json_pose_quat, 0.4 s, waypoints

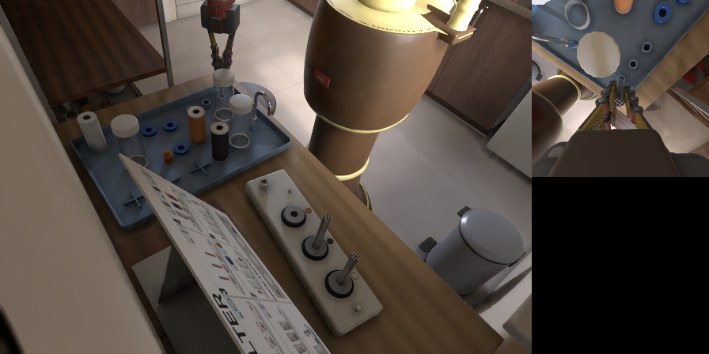R 421 -192 127, 0 0 -100, 68 -73 0, 13. Base. Camera 873 583 720, -42 -48 -77, -81 58 8
{"arm": {"position": [0.421, -0.192, 0.127], "rotation": [0.001, -0.930, -0.367, 0.000], "gripper": 0.013}, "base": [0.000, 0.000, 0.000]}

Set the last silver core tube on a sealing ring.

{"arm": {"position": [0.390, -0.127, 0.223], "rotation": [0.002, -0.941, -0.339, 0.000], "gripper": 0.008}}
